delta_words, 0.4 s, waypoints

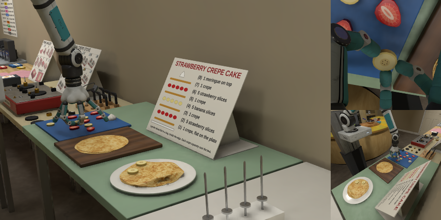R -361 494 1702, 0 100 0, -12 0 -99, 29, tips 0 -25 133, 102 -33 138, 13 17 133, -13 17 133, -103 -34 138. Base. Camera 544, -2 26 97, 100 6 0

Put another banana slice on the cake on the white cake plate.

R right 23 up 1 near 29 tipaway 0 close 15t500502499i501499499m499498499r501498499l496499496
